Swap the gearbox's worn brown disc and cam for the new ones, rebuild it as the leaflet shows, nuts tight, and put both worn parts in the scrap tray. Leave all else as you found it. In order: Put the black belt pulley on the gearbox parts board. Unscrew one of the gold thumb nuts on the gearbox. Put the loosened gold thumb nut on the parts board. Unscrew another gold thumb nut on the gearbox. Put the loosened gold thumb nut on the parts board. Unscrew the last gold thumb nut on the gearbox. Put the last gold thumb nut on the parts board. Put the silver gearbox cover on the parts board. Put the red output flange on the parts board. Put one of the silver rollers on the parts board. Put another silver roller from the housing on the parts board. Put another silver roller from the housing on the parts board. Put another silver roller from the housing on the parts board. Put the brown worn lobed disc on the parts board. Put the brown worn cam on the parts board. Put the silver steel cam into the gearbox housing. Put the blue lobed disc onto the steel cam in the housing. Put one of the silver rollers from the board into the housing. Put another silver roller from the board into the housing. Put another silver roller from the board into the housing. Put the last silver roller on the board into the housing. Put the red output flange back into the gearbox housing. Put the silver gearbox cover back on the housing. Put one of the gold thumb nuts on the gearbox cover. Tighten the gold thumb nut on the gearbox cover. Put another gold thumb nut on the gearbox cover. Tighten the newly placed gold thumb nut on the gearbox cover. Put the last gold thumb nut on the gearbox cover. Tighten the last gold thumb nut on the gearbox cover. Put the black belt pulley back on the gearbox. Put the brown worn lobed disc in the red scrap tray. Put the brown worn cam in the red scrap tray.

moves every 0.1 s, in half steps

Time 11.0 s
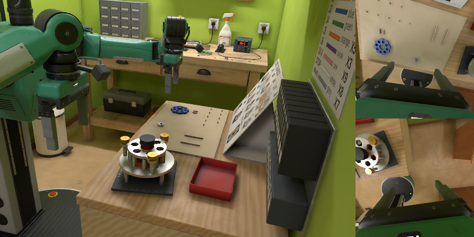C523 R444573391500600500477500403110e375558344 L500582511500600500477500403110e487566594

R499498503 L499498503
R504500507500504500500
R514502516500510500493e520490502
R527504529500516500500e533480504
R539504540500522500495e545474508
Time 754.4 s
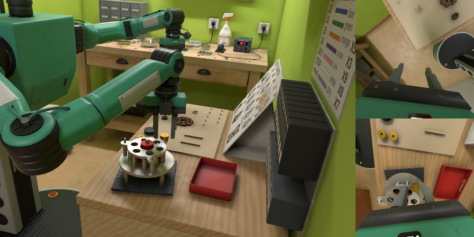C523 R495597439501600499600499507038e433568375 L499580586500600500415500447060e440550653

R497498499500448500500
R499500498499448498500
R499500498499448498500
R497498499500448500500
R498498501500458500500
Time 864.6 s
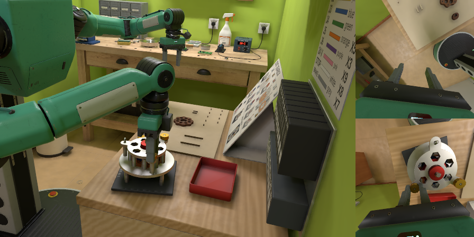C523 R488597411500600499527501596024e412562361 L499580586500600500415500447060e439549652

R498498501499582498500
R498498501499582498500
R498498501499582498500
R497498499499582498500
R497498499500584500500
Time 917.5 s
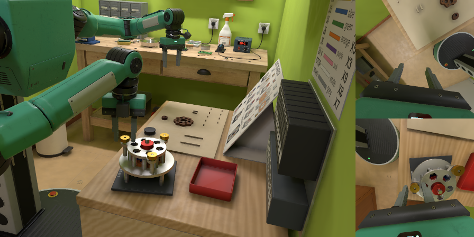C523 R468596431500600499600500509036e411567362 L499580586500600500415500447060e439550652

R498498501500436500500
R498498501500436500500
R499498498500436500500
R499498498501438497500
R497498499501438497500
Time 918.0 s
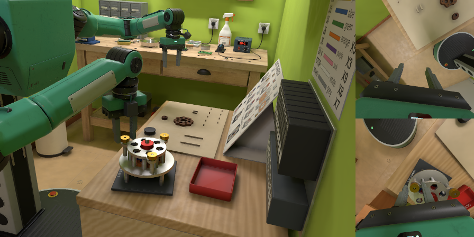C523 R468596431500600499578500562036e411564361 L499580586500600500415500447060e439550652

R497498499500436500500
R497500499500436500500
R498500501500438500500
R497498499500438500500
R499498498500436500500
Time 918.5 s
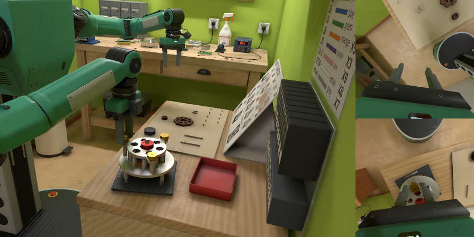C523 R468596431501600500531500595036e411563361 L499580586500600500415500447060e439550652

R499498498500436500500
R498498501499438498500
R498498501499438498500
R496500499500436500500
R497500499500436500500
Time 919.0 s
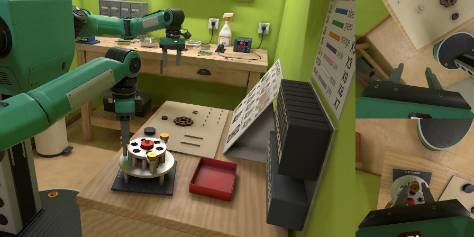C523 R468596431501600500474501596036e411561360 L499580586500600500415500447060e439550652

R497498499500438500500
R497498499500438500500
R498498501500436500500
R498498501500436500500
R498498501500438500500
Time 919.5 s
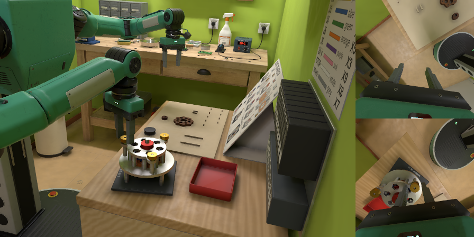C523 R468596432501600500425501566036e411559360 L499580586500600500415500447060e439550652

R497500499500438500500
R497500499500436500500
R497498499500436500500
R497498499500452500500
R497498499500476500500
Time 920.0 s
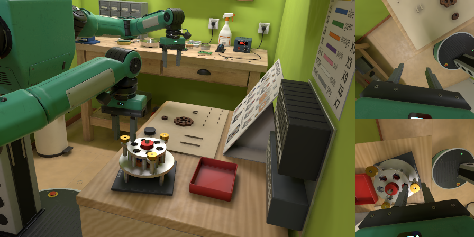C523 R468596432501600500402501518036e411558359 L499580586500600500415500447060e439550652

hold
hold
hold
R499498498
hold
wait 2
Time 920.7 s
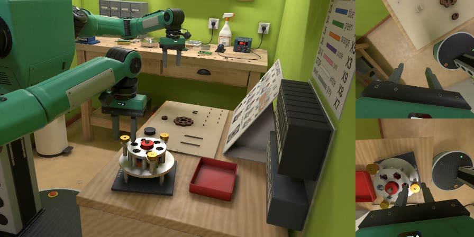C523 R468596431501600500401501515036e411558359 L499580586500600500415500447060e439550652

R497500499500500500496
hold
R497498499500500500496
R498498501
R498498501502500499496
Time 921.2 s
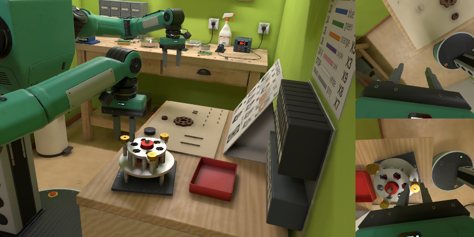C523 R468596431501600500401500515025e411558359 L499580586500600500415500447060e439550652

hold
R497498499500500500496
hold
R499500498500500500496
hold
R497500499499500498496
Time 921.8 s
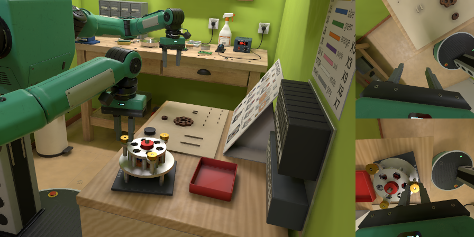C523 R468596431500600501401500515024e411558359 L499580586500600500415500447060e439550652

hold
hold
R497498499500500500500
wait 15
R497498499500518500500
R497498499500550500500
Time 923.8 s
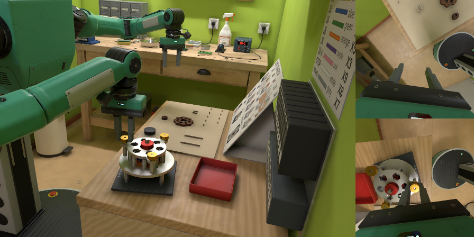C523 R468596431501600501402501519024e411558359 L499580586500600500415500447060e439550652

R497498499500574500500
R497498499500580500500
R497498499500580500500
R497498499500582500500
R497498499500582500500
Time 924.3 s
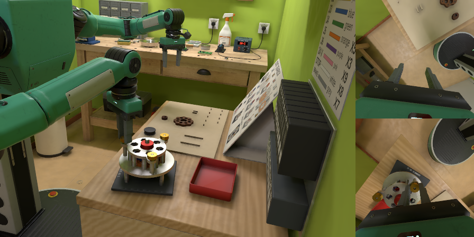C523 R468596431501600500444501583024e411560360 L499580586500600500415500447060e439550652

R497498499500582500500
R497498499500582500500
R497498499502582499500
R497498499502582499500
R498498501500582500500
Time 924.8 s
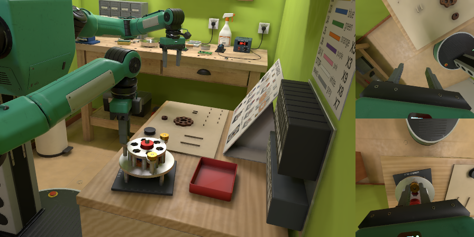C523 R468596431501600500516500599024e411563361 L499580586500600500415500447060e439550652

R498498501500580500500
R498498501500580500500
R497498499500582500500
R497498499500582500500
R497498499502582499500
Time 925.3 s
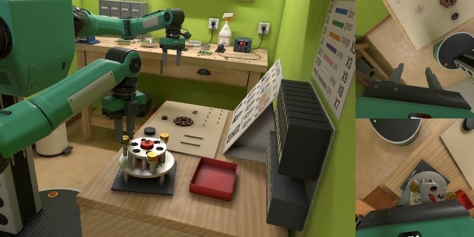C523 R468596431501600499574500567024e411566362 L499580586500600500415500447060e439550652

R497498499502582499500
R497498499500582500500
R497498499500582500500
R497498499500582500500
R497498499500564500500
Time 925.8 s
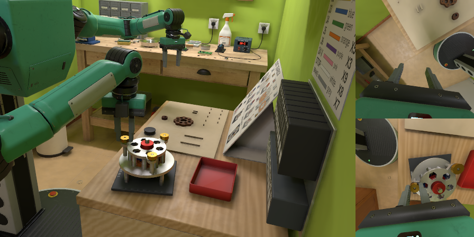C523 R468596431500600499600500499024e411569363 L499580586500600500415500447060e439550652

R497498499500532500500
hold
hold
R497498499500500500515
R497498499500500500513
